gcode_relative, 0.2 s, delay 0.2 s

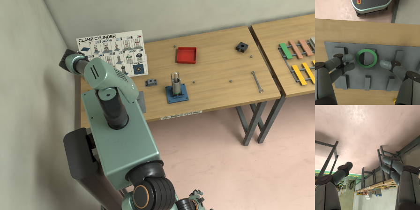R 283 -207 947, 52 12 -85, -23 97 0, 70, tips 0 -44 145, 12 43 147, -12 43 147. L 113 494 880, 0 0 -100, -97 22 0, 53, tips 0 36 133, 12 -34 133, -12 -34 133. Base. Camera 66 -474 2317, 13 53 -84, 93 -37 -9

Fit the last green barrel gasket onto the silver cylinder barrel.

T1 G91 G1 X0.0 Y0.0 Z0.0 A0.0 B0.0 C0.0 S69.6
T2 G91 G1 X0.4 Y0.1 Z-0.4 A0.0 B0.0 C0.0 S53.4
T2 M100 (index) 0.0 -1.5 1.4
T2 M100 (middle) 0.0 -0.7 1.4
